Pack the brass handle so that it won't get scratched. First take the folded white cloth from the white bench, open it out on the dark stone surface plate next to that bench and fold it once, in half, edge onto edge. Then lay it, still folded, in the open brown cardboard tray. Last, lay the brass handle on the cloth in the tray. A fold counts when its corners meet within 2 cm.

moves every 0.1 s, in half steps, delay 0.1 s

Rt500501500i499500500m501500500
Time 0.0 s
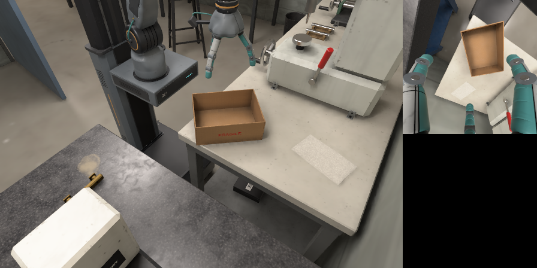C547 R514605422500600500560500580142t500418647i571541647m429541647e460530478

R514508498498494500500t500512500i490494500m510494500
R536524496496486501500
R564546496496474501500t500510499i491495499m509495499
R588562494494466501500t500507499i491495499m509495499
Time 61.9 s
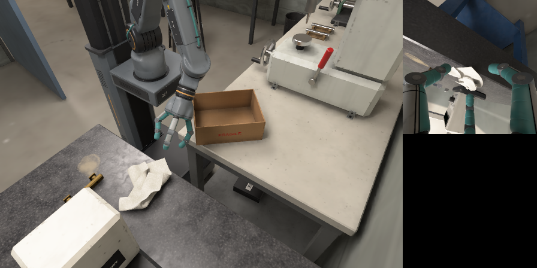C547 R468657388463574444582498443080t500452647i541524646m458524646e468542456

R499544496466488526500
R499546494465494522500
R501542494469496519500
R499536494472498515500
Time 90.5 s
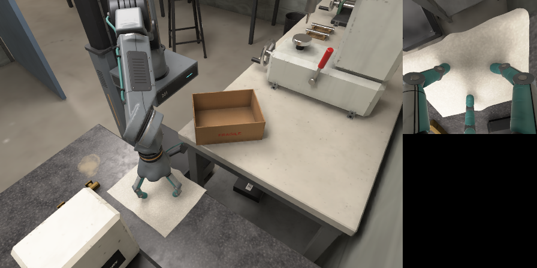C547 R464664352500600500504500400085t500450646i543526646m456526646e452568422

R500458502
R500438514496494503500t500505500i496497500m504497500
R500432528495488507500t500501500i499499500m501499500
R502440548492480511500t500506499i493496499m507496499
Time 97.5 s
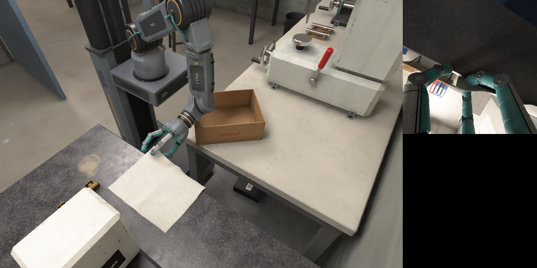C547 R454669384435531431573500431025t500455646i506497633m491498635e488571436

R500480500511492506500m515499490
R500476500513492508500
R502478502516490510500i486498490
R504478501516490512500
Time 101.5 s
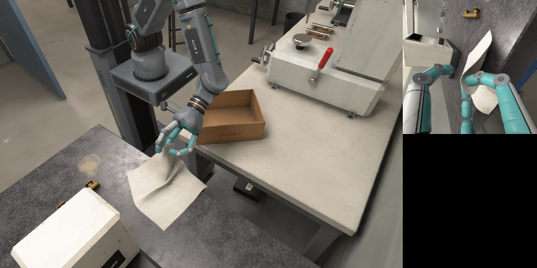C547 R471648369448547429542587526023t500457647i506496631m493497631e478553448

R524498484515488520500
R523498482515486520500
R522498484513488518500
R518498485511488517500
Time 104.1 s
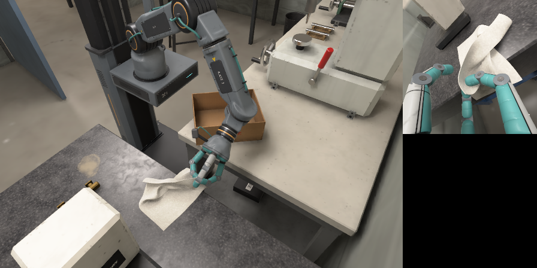C547 R492663354447547430499583556023t500457647i506496631m492497631e492574438

hold
hold
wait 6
R487484508495504495500
R476472516492508489500
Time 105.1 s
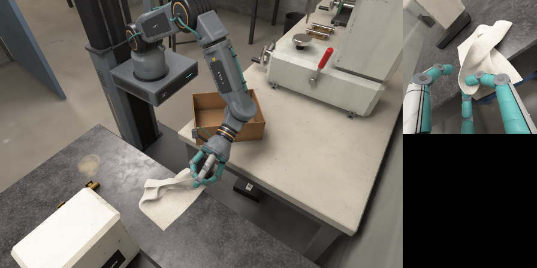C547 R492663354447547429499583556023t500457647i506496631m492497631e492574438

R467460521488510486500
R463458524487512484500
R463462524487512482500
R462468526487512482500
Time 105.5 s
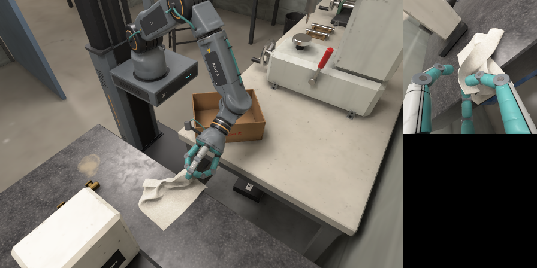C547 R487657357447547429509586550023t500457647i506496631m492497631e489568440

R460474527487512482500
R460478529487512482500
R460482529487512482500
R460486529487512482500
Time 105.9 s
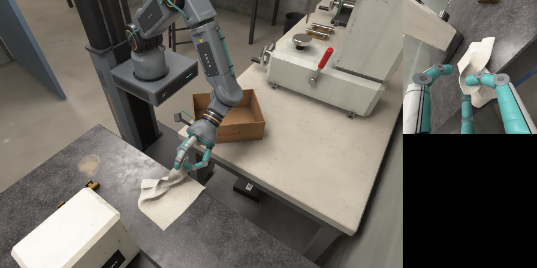C547 R481653361448547429521588543023t500457647i506496631m492497631e485561443

R460488529485512484500
R460488529485514484500
R462488528487512484500
R467490523490510485500
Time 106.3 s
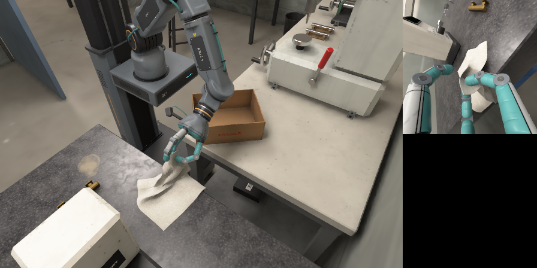C547 R474651366447546429532588534023t500457647i506496631m492497631e481557445

R477494518492508489500
hold
hold
hold
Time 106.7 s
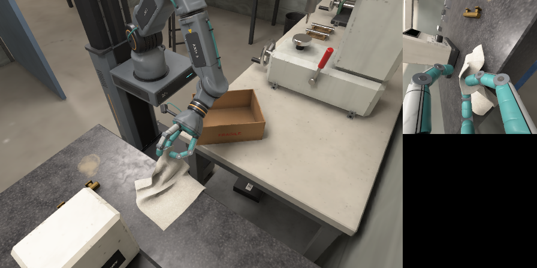C547 R471650368447547429539588529023t500457647i506496631m492497631e479554446

hold
R505502495505496505500
R511506492507494509500
R516510487510490513500
R520512487512490514500
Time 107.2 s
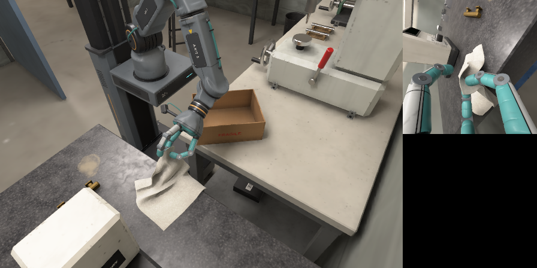C547 R471651368447547429537588531023t500457647i506496631m492497631e479555446

R520512487513488516500
R520512487513490516500
R520512485513490516500
R520512485513490516500
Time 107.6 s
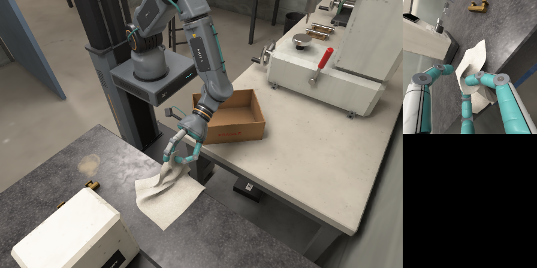C547 R475653366447547429527588539023t500457647i506496631m492497631e482558444

R520512485513488516500
R520514487512488514500
R520512485510490515500
R520512485510490515500
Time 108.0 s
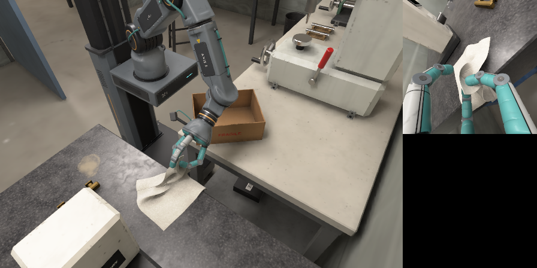C547 R478655363447547430516587546023t500457647i506496631m492497631e484561443

R522514484510490515500
R522512486510490513500
R522512486510490513500
R522512484510490513500
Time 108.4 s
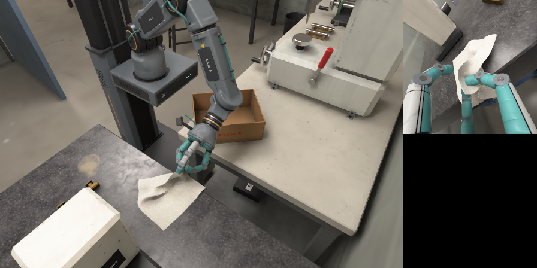C547 R482658360447547430506585552023t500457647i506496631m492497631e486564441

R522512484510492513500
R522514484510492513500
R522514484508492513500
R522512484508492511500
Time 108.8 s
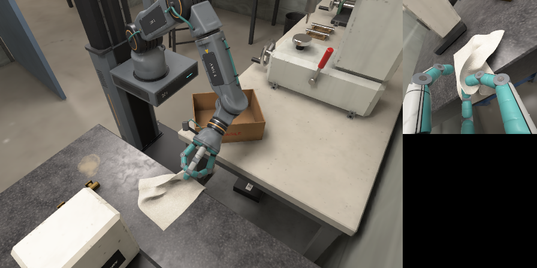C547 R486660358447547430497582557023t500457647i506496631m492497631e488568439

R520512485508492511500
R518510487508492511500
R513506492
hold
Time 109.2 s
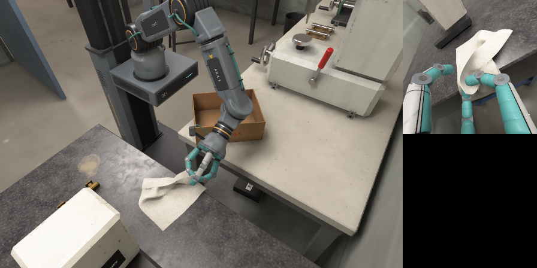C547 R489662355447547430490579561023t500457647i506496631m493497631e491572438

R502500498
hold
hold
hold
hold
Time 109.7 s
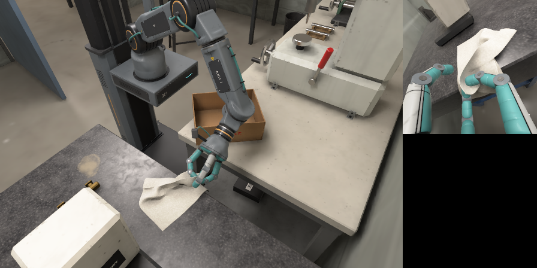C547 R490663355447547429487578561023t500457647i506496631m493497631e491573438

R494488501497504494500
R492480499494508487500
R488472500491512481500
R486470498490514477500
R486468498490514477500
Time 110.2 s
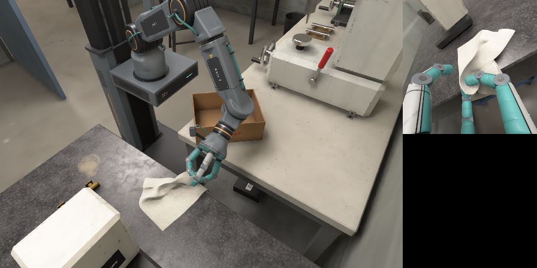C547 R489661354447548430494580560023t500457647i506496631m493497631e490571438

R486466498488516478500
R486468500488516478500
R486468500488516478500
R484468499488516478500
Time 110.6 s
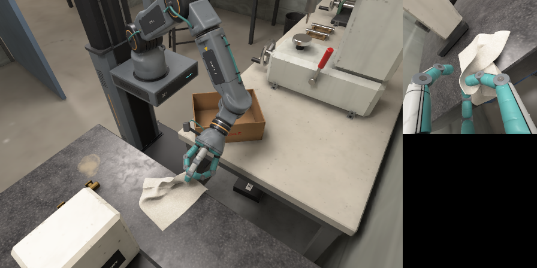C547 R487656354448551432509583554023t500457647i506496631m492497631e487566439

R484466499490516475500
R484466499490516475500
R486466498490516475500
R486466500490516477500
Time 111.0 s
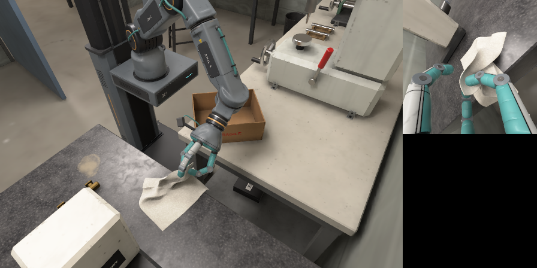C547 R485651354448553433525584548023t500457647i506496631m492497631e483562441

R486466500490516477500
R486464500490518477500
R486464498490518475500
R486464498492518475500
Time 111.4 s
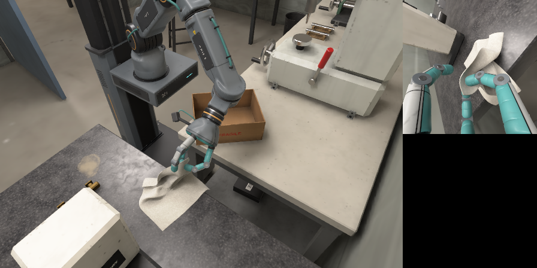C547 R483646354450556435540582540023t500457647i506496631m492497631e480558443

R486464498492518475500
R486462500494520475500
R484462501494520475500
R484462501496522474500
